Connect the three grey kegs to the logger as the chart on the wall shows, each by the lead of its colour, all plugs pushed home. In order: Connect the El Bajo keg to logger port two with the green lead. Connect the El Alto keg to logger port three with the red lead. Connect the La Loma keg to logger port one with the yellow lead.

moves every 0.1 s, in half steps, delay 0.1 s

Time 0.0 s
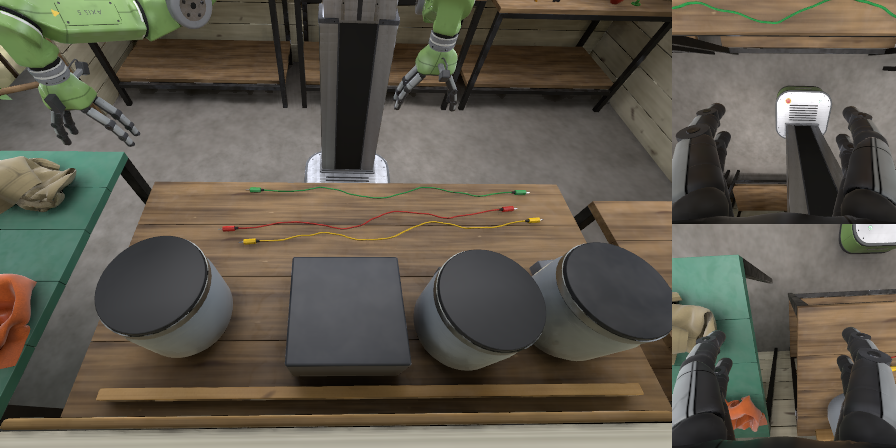C557 R368630393499600497600501498126t518426647i518574647m482574647r482426647e422577446 L564626432503600503400503502126t518574647i518426647m482426647r482574647e577594504

R503498503 L501500503
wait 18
B504499500
B513497502
L503500499 B525494503
B536492505
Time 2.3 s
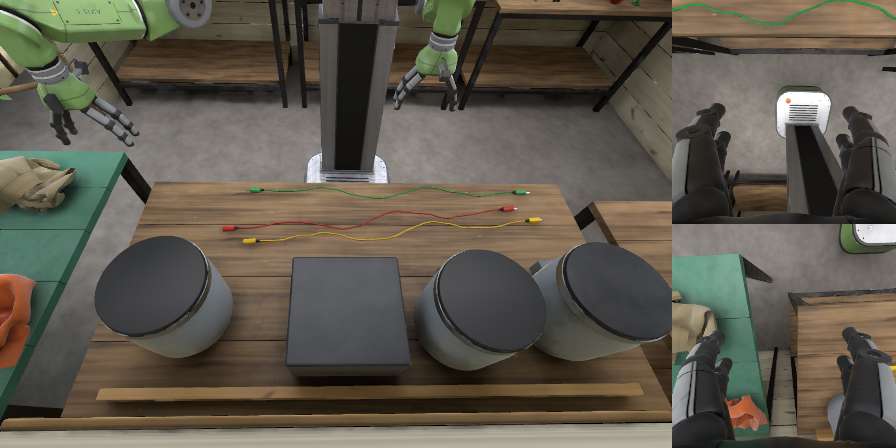C557 R368629392499600497600501498126t518426647i518574647m482574647r482426647e421577444 L564626431503600503400503502126t518574647i518426647m482426647r482574647e576594502

R500504489 B545490506
B549488507
B550488506
B546489506
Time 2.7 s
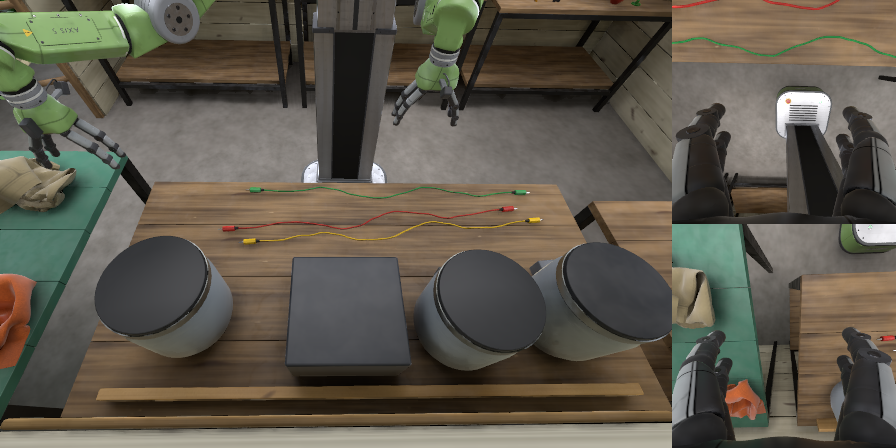C557 R366630371499600497600501500126t518426647i518574647m482574647r482426647e418577425 L561626414503600504400503500126t518574647i518426647m482426647r482574647e572594485

B538491505
B528494504
B515497502
hold
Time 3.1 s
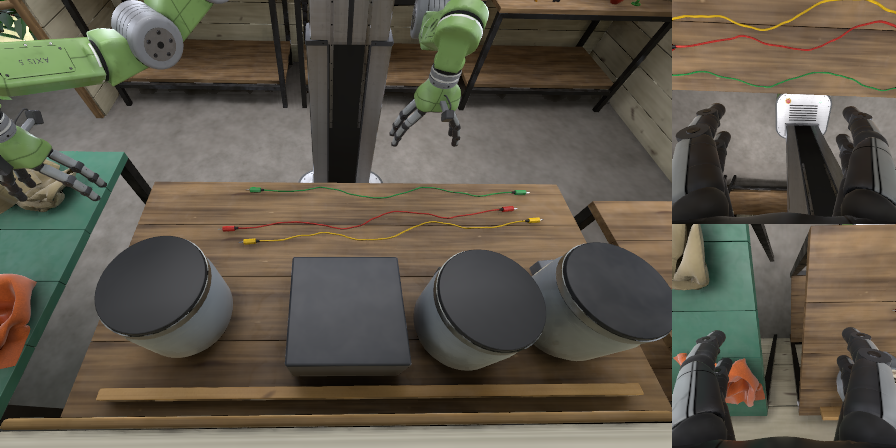C557 R364630351499600498600501502126t518426647i518574647m482574647r482426647e416577407 L559626397503600504400504499126t518574647i518426647m482426647r482574647e569594470

hold
hold
hold
hold
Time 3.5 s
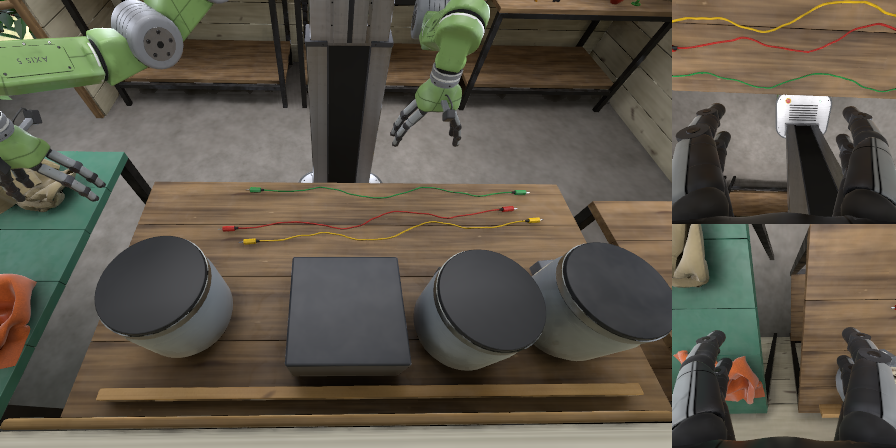C557 R364629352499600497600501502126t518426647i518574647m482574647r482426647e416577406 L559626398503600503400503498126t518574647i518426647m482426647r482574647e569594469

hold
hold
hold
hold
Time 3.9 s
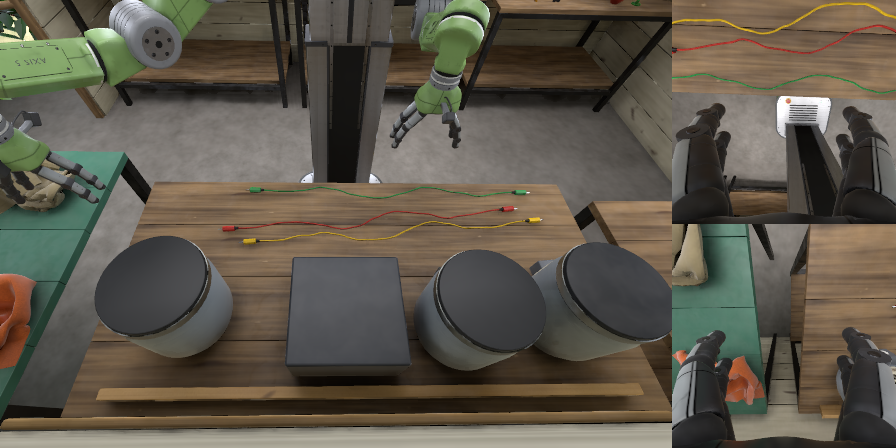C557 R364630350499600498600501502126t518426647i518574647m482574647r482426647e416577406 L559626396503600504400503499126t518574647i518426647m482426647r482574647e569594468

hold
R522500510500506500500t500503500i500498500m500498500r500502500 L512516483500468500500t500497500i500503500m500503500r500497500
R543502518500514500500t500508500i500492500m500492500r500508500 L524532462500436500500t500492500i500509500m500509500r500491500
R561508524500520500500t500512500i500488500m500488500r500512500 L538538459500414500500t500488500i500512500m500512500r500488500
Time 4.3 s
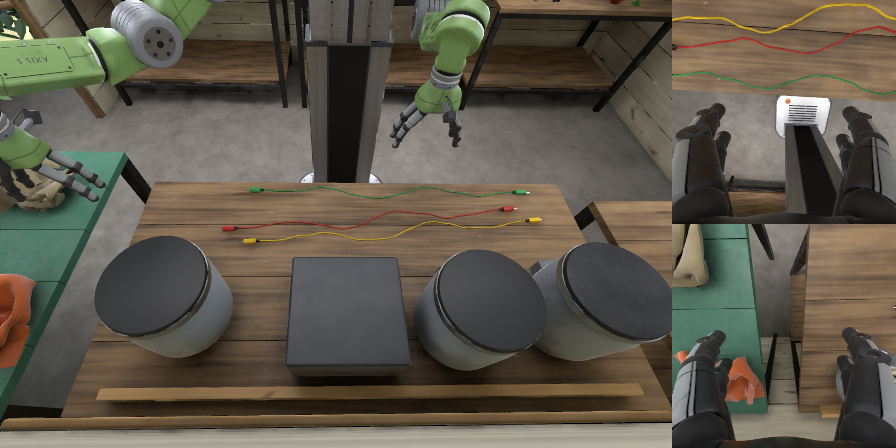C557 R364629351499600497600501501126t518426647i518574647m482574647r482426647e417579406 L559626397503600504400503497126t518574647i518426647m482426647r482574647e569595467

R571510528500526500500t500510500i500489500m500489500r500511500 L548532468500408500500t500490500i500511500m500511500r500489500
R564510528500524500500t500508500i500490500m500490500r500511500 L547522483498420499500t500492500i500511500m500511500r500489500
R551506525501520498500t500505500i500489500m500489500r500511500e520530509 L537512492498436499500t500494500i500511500m500511500r500489500e501494496
R541506521501518498500t500505500i500489500m500489500r500511500e522524510 L529508496498446499500t500495500i500511500m500511500r500489500e501488498
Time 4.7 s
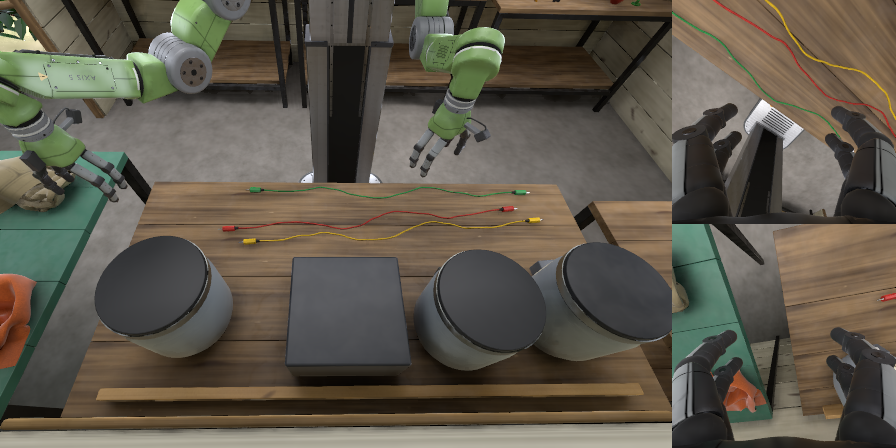C557 R378632356498600496599502484103t518440647i518559647m482559647r482441647e425595411 L569634386500600506424504435102t518560647i518441647m482441647r482559647e569602460

R543506522501522498500t500506500i500489500m500489500r500511500 L532508494498442499500t500494500i500511500m500511500r500489500
R556512527503528499500t500507500i500489496m500489496r500511496 L543514494498424499500t500493500i500511495m500511495r500489495
R570508530503536499500t500508499i500489491m500489491r500511491 L553514494498408499500t500492499i500511490m500511490r500489490
R577512534501540498500t500508499i500488486m500488486r500512485 L556514499500402500500t500491499i500512485m500512485r500488485
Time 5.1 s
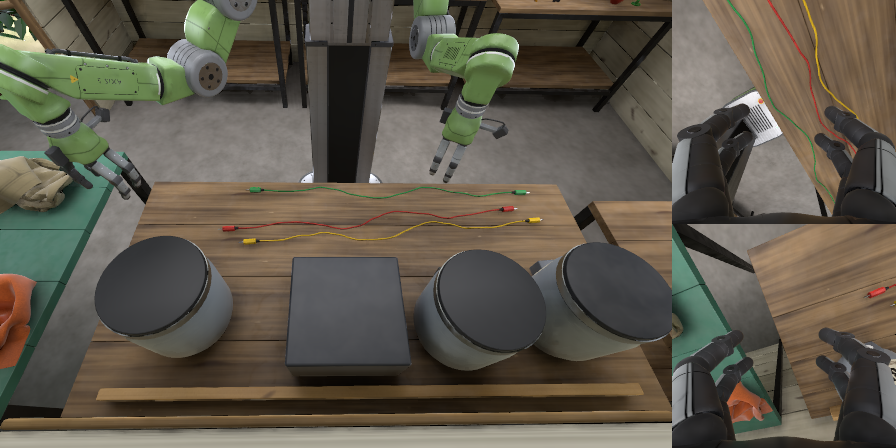C557 R387633360498600497595501468081t518448647i518545646m482545646r482455646e432599416 L577636384498600505461503408080t518552647i518456646m482456646r482544646e569601459

R577512534500542500500t500509496i500489488m500489488r500511488 L555510501500400500500t500491495i500511489m500511489r500489489
R576514536500542500500t500509492i500489492m500489492r500510492 L552510502501400498500t500491492i500511494m500511494r500489494
R574516535501542498500t500509489i500491497m500491497r500509498 L551510501499400497500t500491488i500509498m500509498r500491498
R573516533501542498500t500511488i500497499m500497499r500503499 L550508503499400497500t500489489i500503499m500503499r500496499
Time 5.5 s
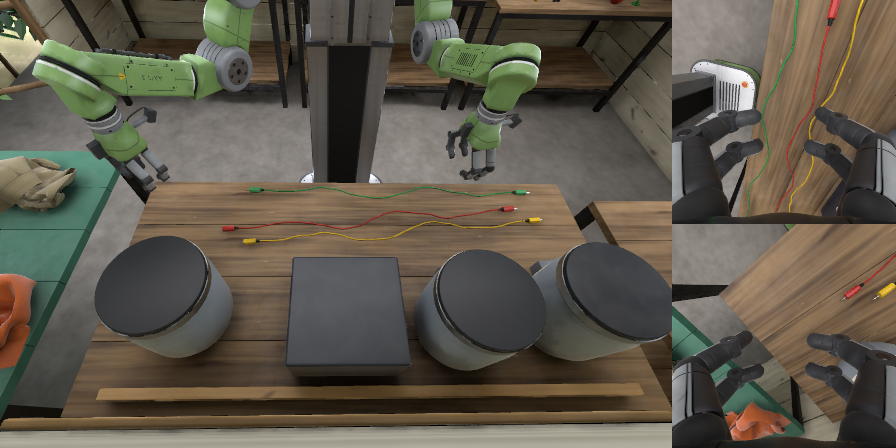C557 R403636366497600498581501442054t518460643i518530632m482530632r482470631e444602425 L591639383495600503531504405053t518540642i518471632m482471632r482529632e571602457

R572518530501542498500t500510492i500496500m500496500r500504500e548544549 L548508503500400500500t500490492i500503499m500503499r500497499
R572518530501544498500t500508496 L549510505500400500500t500492497
R573516533503544497500t500506499i500498500m500498500 L551510506500400500500t500495499
R574512531501542498500t500494503i500498499m500498499r500502499 L551506506501400498500t500506503i500502499m500502499r500498499
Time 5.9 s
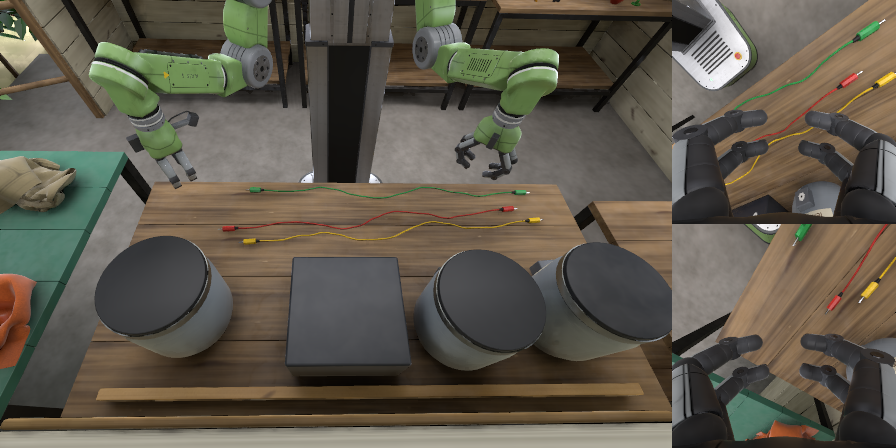C557 R418640372497600498559501419036t518472631i518524631m482524631r482476631e454606435 L603641385495600499587504450035t518527631i518476630m482476630r482524630e573604455

R573518533500540500500t500503500i500500499m500500499r500501500 L552510508501400498500t500498500i500501500m500501500r500499500
R570520530500538500500i500501500m500501500r500499500 L552508508500400500500
R570520530501538498500i500500501m500500501r500499500 L555506507498400499500e519516483
R572522530501536498500 L557508508501400498500e521518482
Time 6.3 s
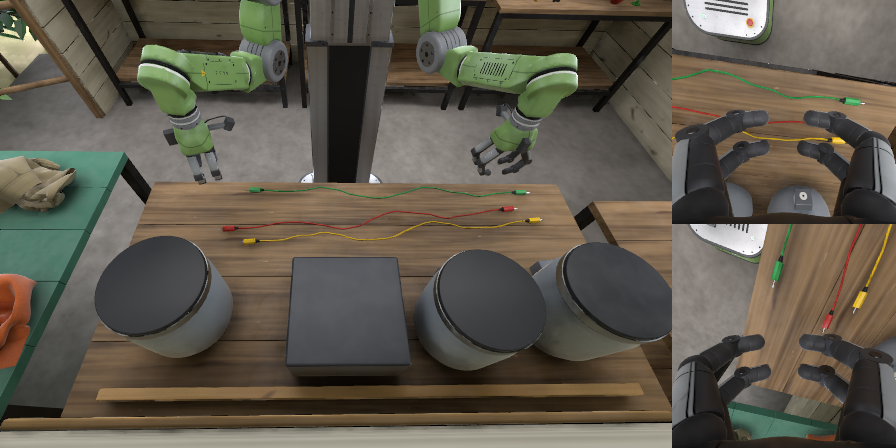C557 R433644378496600500533501406032t518475631i518523630m482523630r482477630e462609445 L614643388497600496598504520032t518525631i518477630m482477630r482523630e576605452

R572524530501534498500 L559512508501400498500
R568526531501530498500 L560512509500400500500
R566528530499526497500 L564514511500400500500e527514484
R561530526498518499500e511538534 L569520514501400498500e529506485
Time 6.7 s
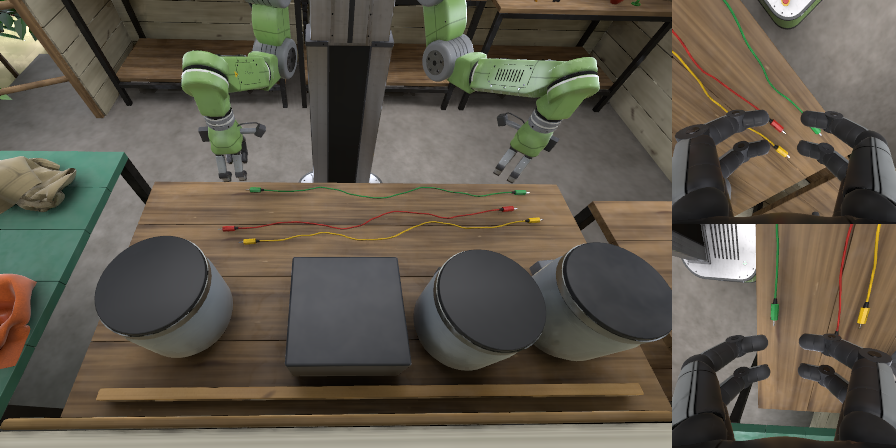C557 R448649384497600501509501400030t518477631i518523631m482523631r482477630e468613454 L625646391500600495559504580031t518524631i518477630m482477630r482523630e580608449

R549534522500510500500e507544522 L569526516501410498500e527496489
R531530513e502538511 L558530515499444497500e524496494
R516526508e502532507 L542532509499476497500e519512494
R506516502e500518500 L519520505e512520496
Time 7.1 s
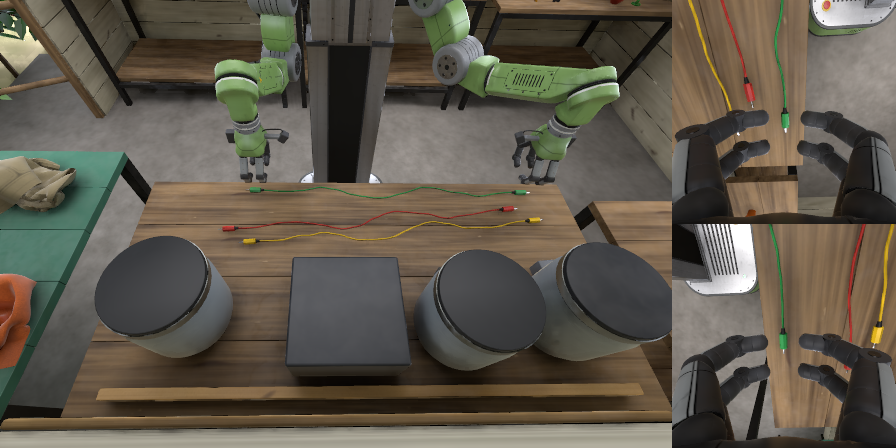C557 R458655388496600501500501400030t518477631i518523631m482523631r482477630e470620460 L638651395503600497504503600030t518524631i518477630m482477630r482523630e586608446

L506504502e506530496
hold
R499498504 L499498502500500500500
hold
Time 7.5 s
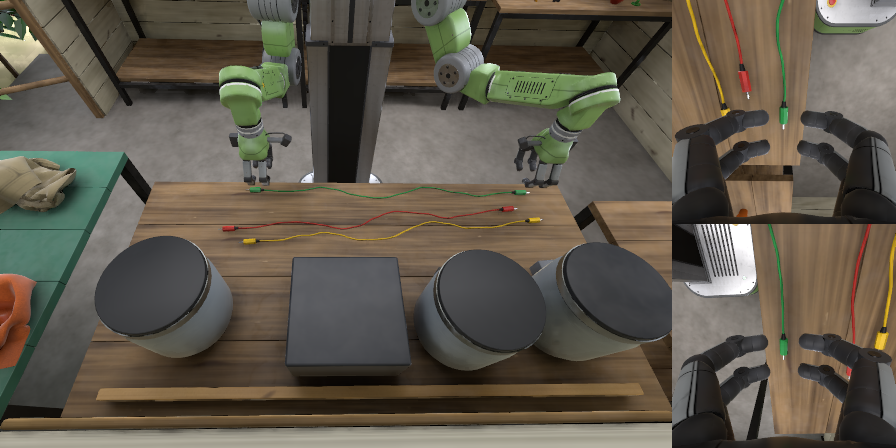C557 R459657388497600501500501400030t518477631i518523631m482523631r482477630e470623460 L640654395504600497501503600030t518524631i518477630m482477630r482523630e588613445

hold
R499500502
Re503446516
Re503446516 L497498503
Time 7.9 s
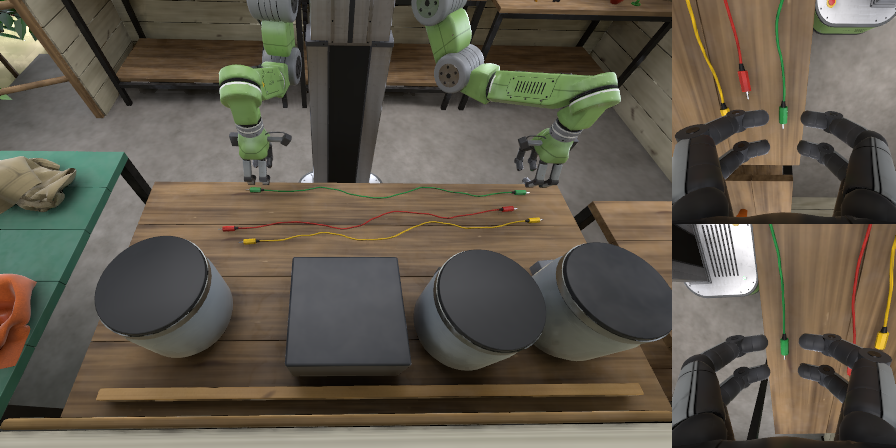C557 R459657388497600501500501400030t518477631i518523631m482523631r482477630e470623460 L640654395503600497501503600030t518524631i518477630m482477630r482523630e588613445

Re502446518
Re502446518
Re502446518
Re502446518
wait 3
R499506502e500506500 L497506501e500508500
R499520502e500522500 L497520501e500522500
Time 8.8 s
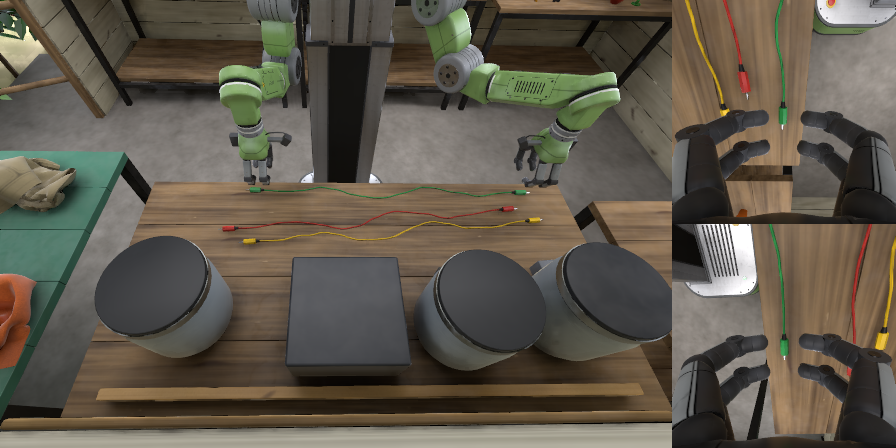C557 R459657388497600501500501400030t518477631i518523631m482523631r482477630e470623460 L640654395503600497501503600030t518524631i518477630m482477630r482523630e588613445

R499536502e500536500 L499536502e500536500
R497544501e500544500 L499542502e500542500
R497540501e501544498 L499538502e500542500
R499526502e501530498 L499524502e500530500
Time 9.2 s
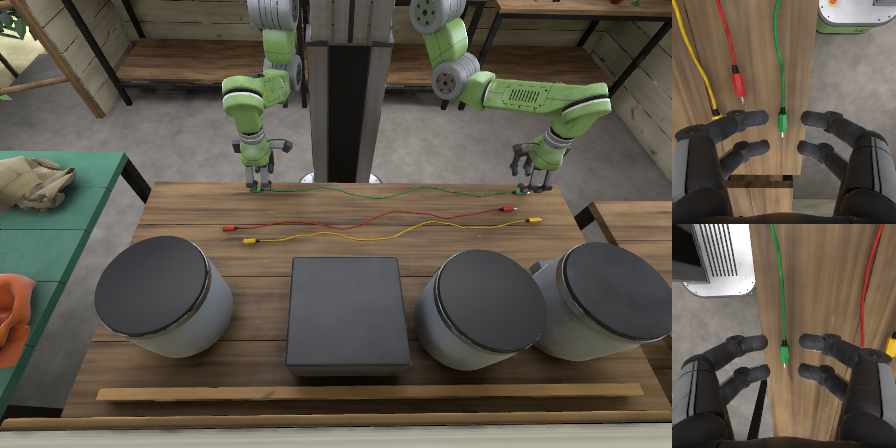C557 R459664388497600501500501400030t518477631i518523631m482523631r482477630e470629461 L640661395503600497501503600030t518524631i518477630m482477630r482523630e587620445

hold
R499500502
hold
hold
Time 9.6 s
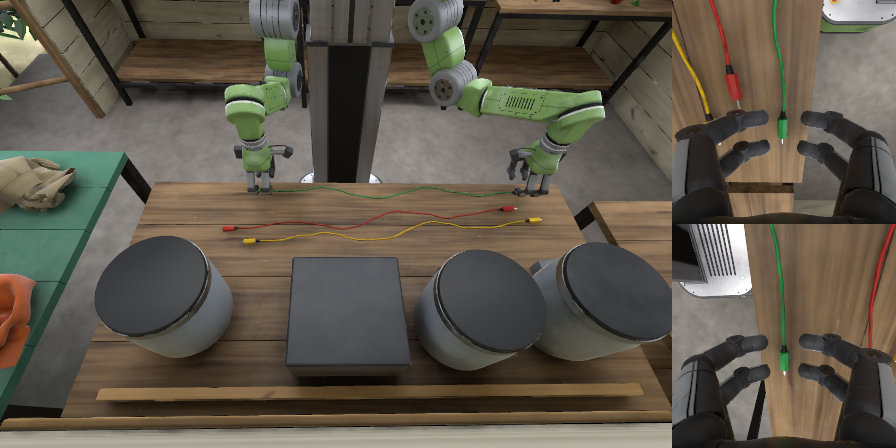C557 R459667388497600501500501400030t518477631i518523631m482523631r482477630e470633460 L640664395503600497501503600030t518524631i518477630m482477630r482523630e588623445

hold
R495508502i500498499m500498499r500501500 L492506499
R489518502t500502499i500495498m500495498r500505499 L485514499t500497498i500505498m500505498r500495498
R489526502t500501500i500498500m500498500r500502500 L485522501t500498500i500502500m500502500r500498500
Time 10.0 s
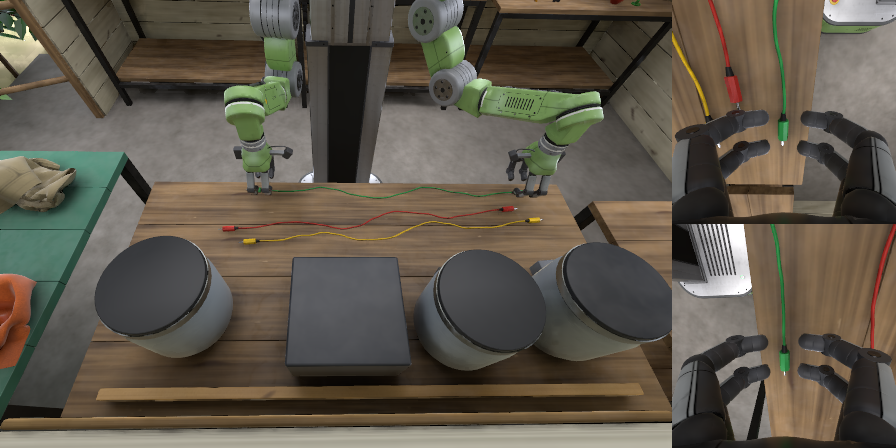C557 R459669388497600501500501400029t518477631i518522631m482522631r482477630e470633461 L639665395503600497501503600030t518524631i518477630m482477630r482523630e587623446

R491530501t500502499i500496499m500496499r500503499 L489526500500498500500t500498499i500503499m500503499r500497499
R496528501t500505498i500493497m500493497r500507497 L494524500t500495498i500508497m500508497r500492497
R499524502t500501500i500501500m500501500r500500501 L497520501t500499500i500501500m500501500r500499500
R499518502t500499501 L499516502498500499500i500497502m500497502r500503502
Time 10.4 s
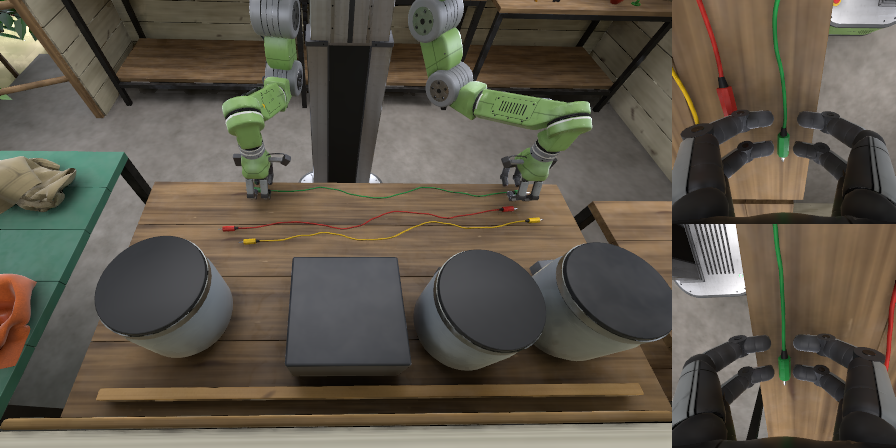C557 R457674388497600501500501400021t518480629i518517629m482517629r482481629e470633462 L637670395503600497500503600022t518520629i518482629m482482629r482518629e586625446

R501514503i500505502m500505502 L499512502t500502502
hold
R499502502r500499500
hold
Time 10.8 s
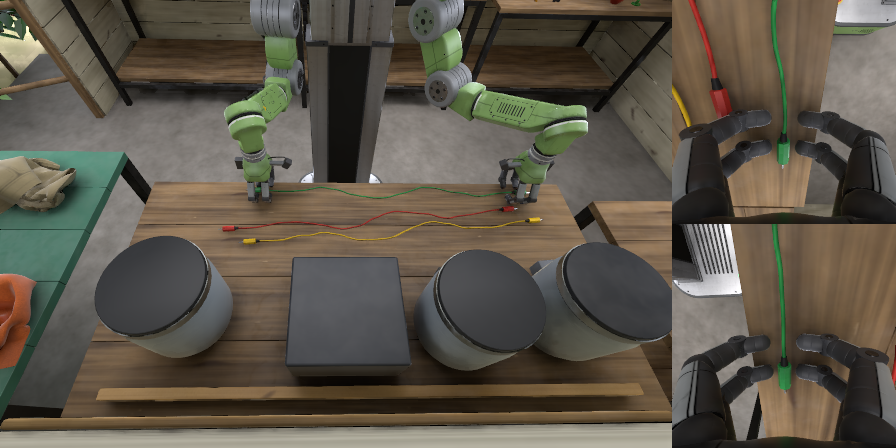C557 R458677388497600501500501400025t518479630i518520630m482521630r482480630e470633463 L637673395503600497500503600025t518521631i518479631m482479631r482521631e585626447

hold
R499498502t500504500i500498500m500498500r500502500 L497502501t500496500i500503500m500503500r500497500
Rt500505500i500496500m500495500r500505500 L497504501t500493500i500505500m500505500r500495500
R497496501t500505500i500495500 Li500505500m500505500r500495500
Rt500503500i500496500m500495500r500505500 Li500505500m500505500r500495500
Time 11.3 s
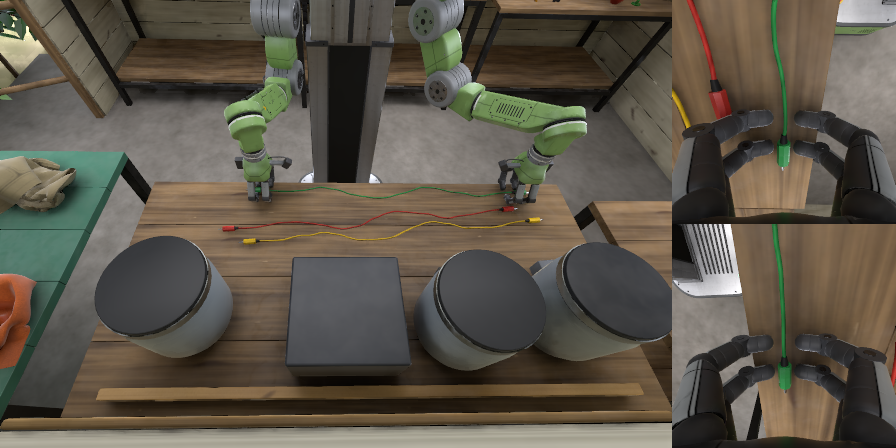C557 R458677388497600501500501400019t518483630i518518630m482518630r482483630e470633463 L637673395503600497500503600017t518516631i518482631m482482631r482518631e585626447

Rt500502500i500496500m500495500r500505500 Lt500498500i500505500m500505500r500495500
R499500502t500502500i500495500m500495500r500505500 Lt500498500i500505500m500505500r500495500
Rt500503500m500500501r500500501 Lt500497500i500505500m500501500r500500499
Rt500504501i500495501m500501500r500499500 Lt500497500i500505500
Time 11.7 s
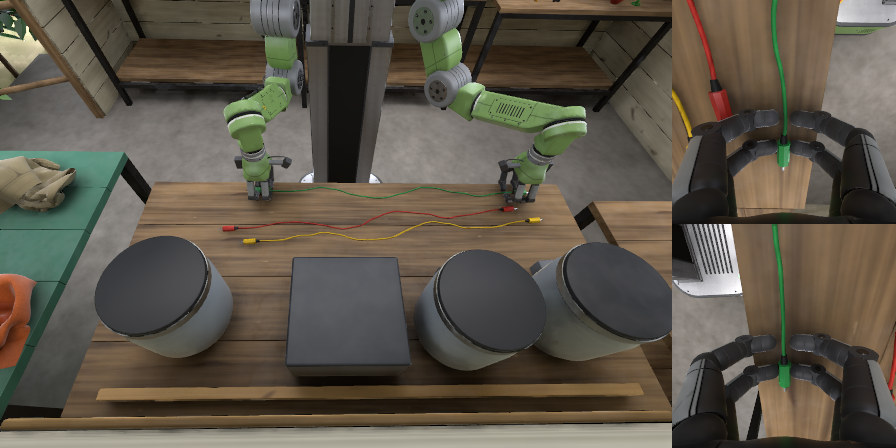C557 R457676388497600501500501400011t518486630i518513630m482514631r482486631e470633463 L637673395503600497500503600009t518513631i518488631m482486631r482514631e585626447

Rt500504500i500495500 Lt500496500i500505500m500500499r500500499
Rt500504500i500495500 Lt500496500i500505500
Rt500504500i500495500 Lt500496500i500505500
Rt500504500i500495500 Lt500496499i500506499
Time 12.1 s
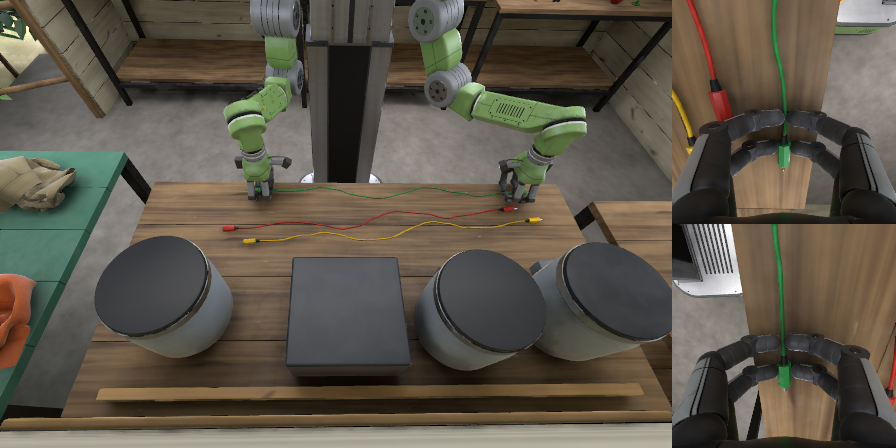C557 R458677388497600501500501400001t518491631i518508631m482515631r482485631e470633463 L637673395503600497500503600000t518509631i518493631m482486631r482515631e585626447

Rt500504500i500494500 Lt500495499i500506499
Rt500505499i500496499 Lt500496497i500507496m500506498r500495498
Rt500507494i500488492m500489494r500511494 Lt500489491i500517487m500517490r500484491
Rt500514489i500479483m500479487r500521487 Lt500483486i500526478m500525483r500476483
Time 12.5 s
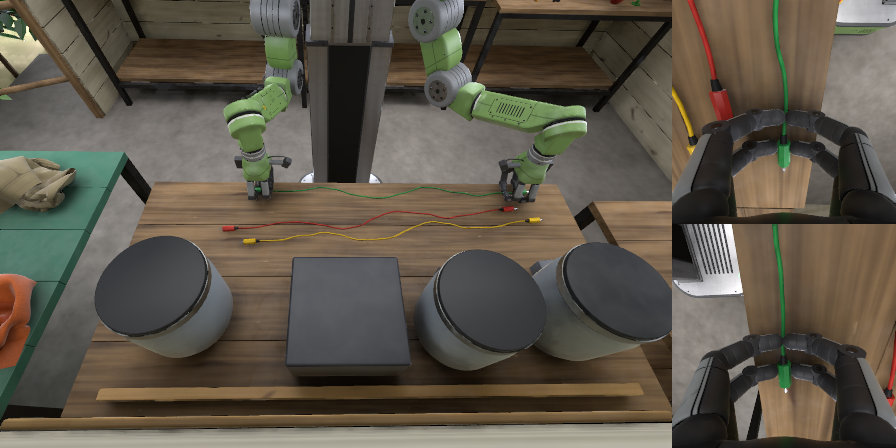C557 R457676388497600501500501400000t518492633i518507633m482515631r482485631e470633463 L637673395503600497500503600000t518508632i518493632m482486631r482514630e585626447

Rt500519484i500472475m500473481r500527480 Lt500482485i500527476m500526480r500474481
Rt500518485i500473477r500526481 Li500527478m500525482r500475483
Rr500525482
Rm500475483
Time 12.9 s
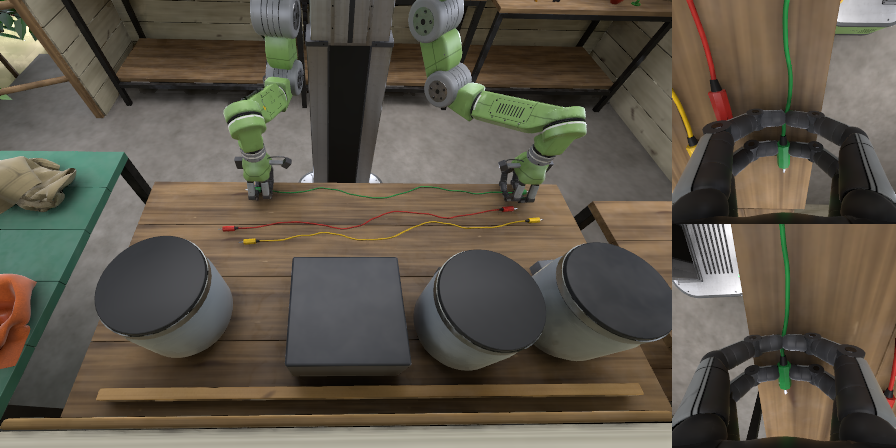C557 R458677388497600501500501400000t518493631i518505630m482512629r482488629e470633463 L637673395503600497500503600000t518507631i518494631m482488629r482512629e585626447

hold
R499498504
hold
hold
hold
Li500527477
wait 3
Re499498497
Re499498497
Re499500497
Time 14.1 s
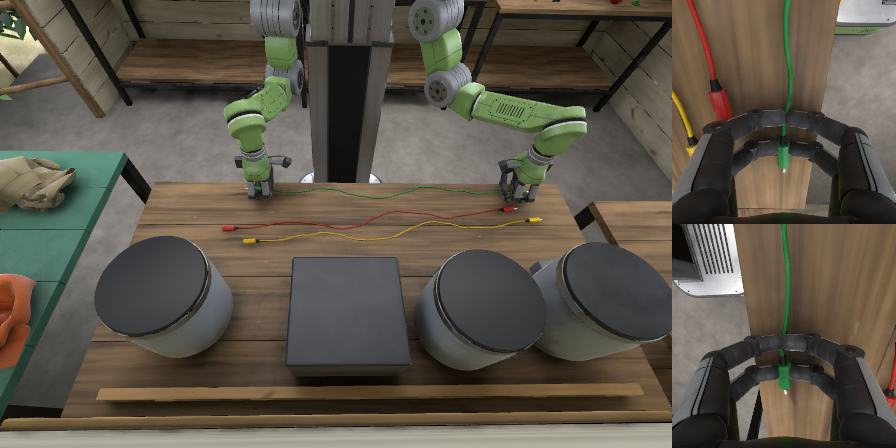C557 R457676389497600501500501400000t518493631i518505630m482512629r482488629e470633463 L637673395503600497500503600000t518507631i518494631m482488629r482512629e585626447

Re499500497
Re499500497
Re499500497
Re499500497
Re502436511
Re502424513
R498494499e499498496 L496492501
R495470496500498500500r500526482e497498486 L478462496
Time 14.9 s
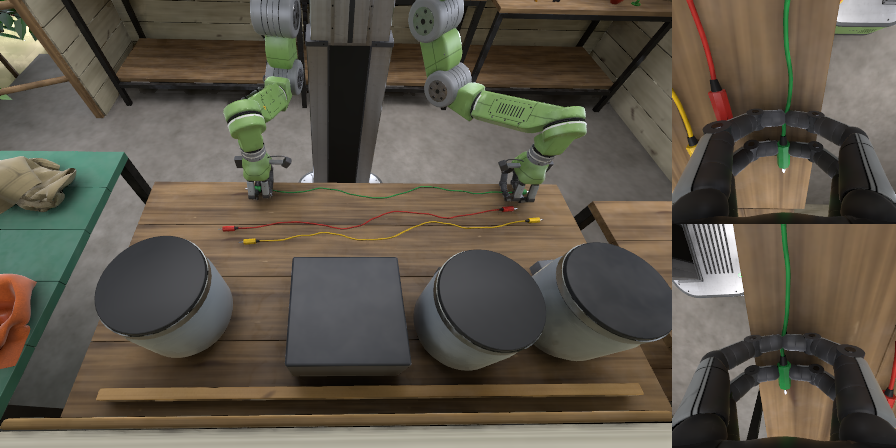C557 R457676389497600501500501400000t518493631i518505630m482512629r482488629e470633463 L637673395503600497500503600000t518507631i518494631m482488629r482512629e585626447

R488446491500492500500 L455434488500502500500
R480438484500476500500 L423430478500512500500
R473444475500458500500 L396442469500524500500
R471458468500450500500 L381458463502536501500
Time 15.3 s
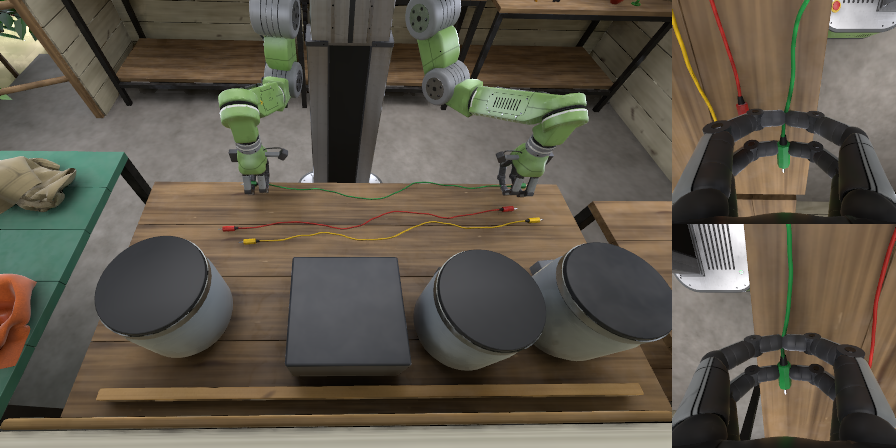C557 R456667387497600500508500400000t518493631i518505630m482512629r482488629e469632459 L629663392504600496503504600000t518507631i518494631m482488629r482512629e582624448

R471468468503448499500 L378468462501546503500
R473480469502450501500e491510471 L377484464501552503500
R473482469500450500500 L377490464499558502500
R472488471502450501500e488508468 L378492462499562502500
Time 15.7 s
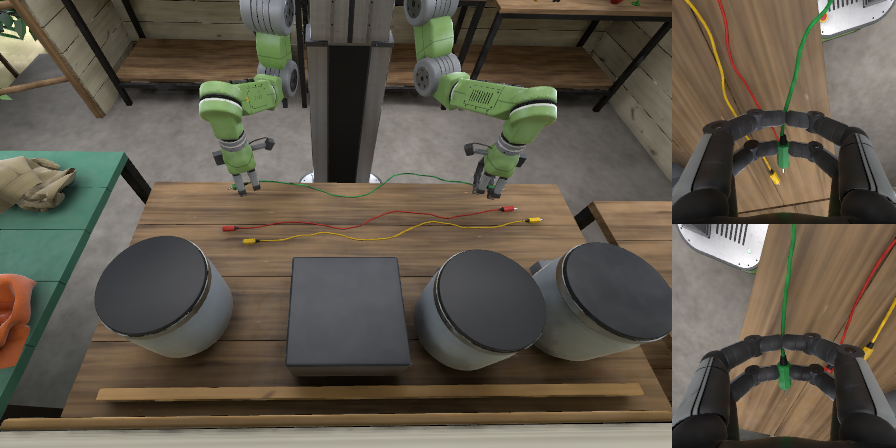C557 R450661380497600499543500410000t518493631i518505630m482512629r482488629e467627451 L605656384503600496533503594000t518507631i518494631m482488629r482512629e575620449

R472490471500448500500 L378492460499564502500
R470496472502448501500e487524470 L374498461499564502500
R469490468500448500500e486520467 L374498461499566502500
R471496468502450501500e486518467 L375500459501564503500
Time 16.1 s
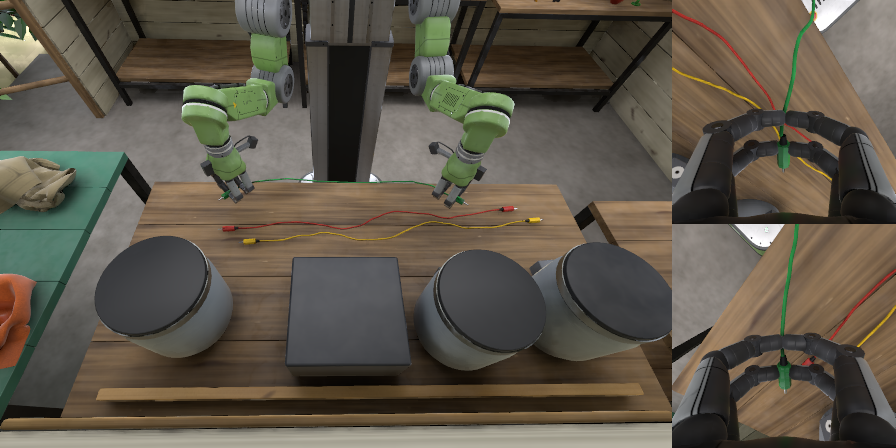C557 R444659374497600498573501432000t518493631i518505630m482512629r482488629e464625443 L581655375501600495571503571000t518507631i518495631m482488629r482512629e570619446

R472498466503450499500e483514464 L377500458501564503500e470482455
R472502466503450499500e481498459 L377504458499560504500e466482454
R470502466500448500500e481510459 L378508460499556504500
R469506461500450500500e481502459 L379508458499552502500
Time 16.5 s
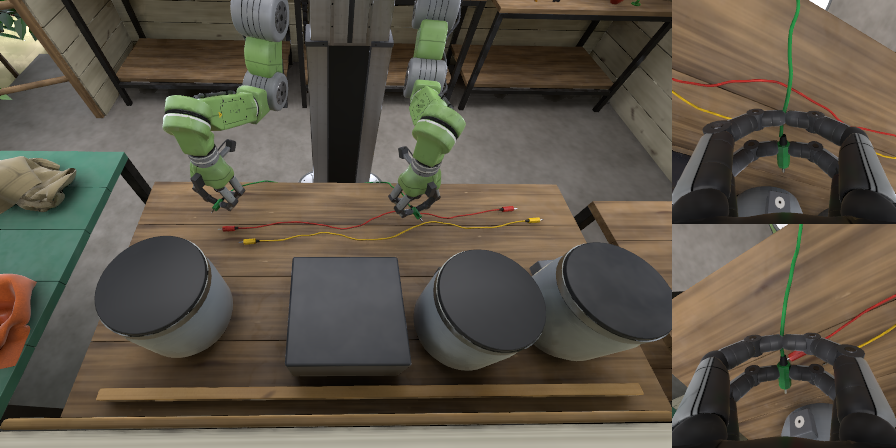C557 R438660367498600498593501462000t518493631i518505631m482512629r482488629e460625435 L556656365499600497594502533000t518507631i518495631m482488629r482512629e564616437

R471510457500452500500e481492459 L382508455499544502500e452478444
R473512456499458502500e484482462 L390512452497530503500
R477516458497466501500e486482467 L403518450497516503500
R483520458497480501500e488482468 L422524451
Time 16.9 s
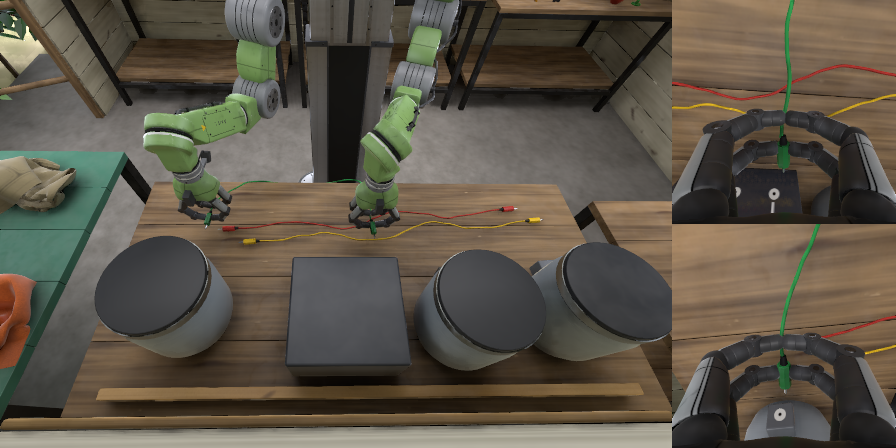C557 R431662359499600498600501496000t518493631i518505631m482512629r482488629e456624426 L532658354498600497600502503000t518507631i518495631m482488629r482512629e554613425

R487518459e490482469 L440524453
R495512466e492484474 L464518457
R501506475e500370489 L484510467
R504500489e503376499 L496504482
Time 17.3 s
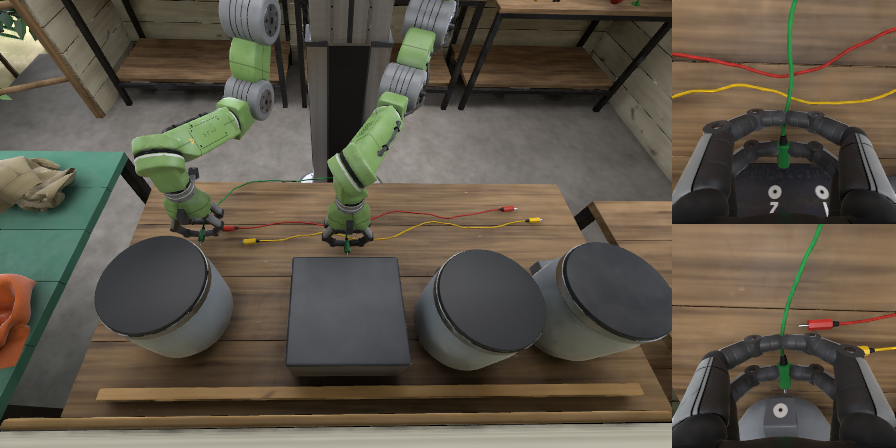C557 R428666350500600498600500506000t518493631i518505631m482512629r482488629e454620420 L518663344498600497600502500000t518507631i518495631m482488629r482512629e546608414

Re504382508 L501500496499502502500
R504498501e506386513
Re505386515
Re505386515 L502500501
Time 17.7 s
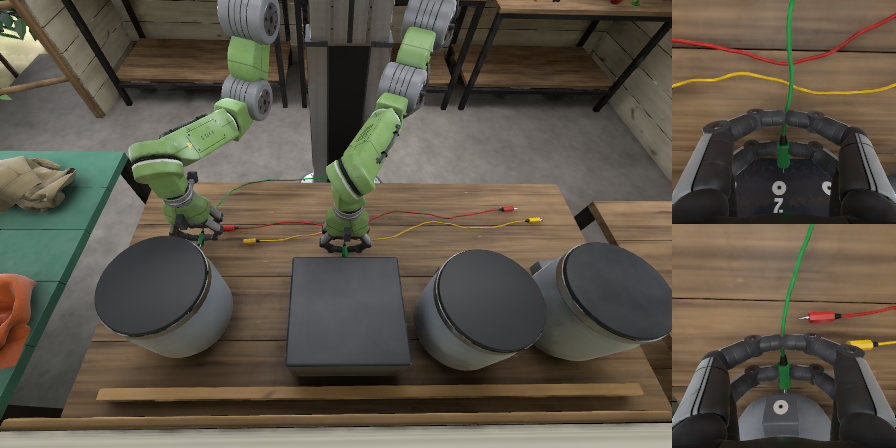C557 R428666348500600498600500505000t518493631i518505631m482512629r482488629e453619418 L518664341497600497600503499000t518507631i518495631m482488629r482512629e545606412

Re506386513
Re506386513
Re506386513
Re506386513
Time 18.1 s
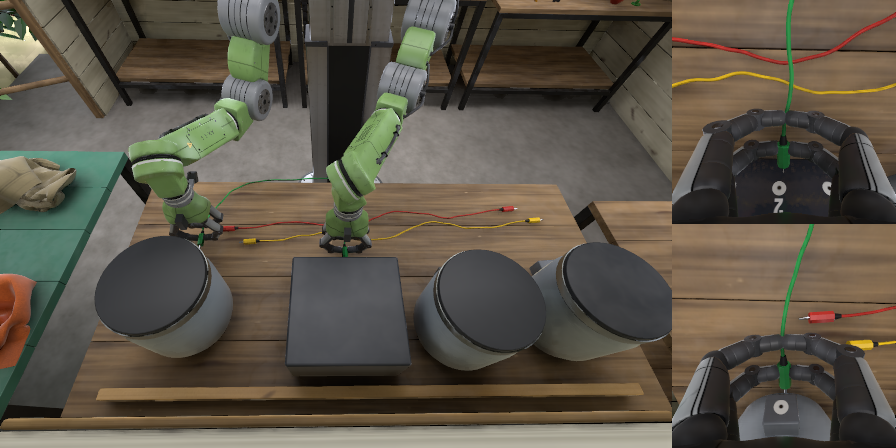C557 R428667348500600498600500505000t518493631i518505631m482512629r482488629e453619418 L518664341497600497600503499000t518507631i518495631m482488629r482512629e545606412

Re506386513
Re506386513
Re506386513 L501498503
Re506386513
Ri500473477e506386513 L503498503
Re506386513
Re506386513 L506498502
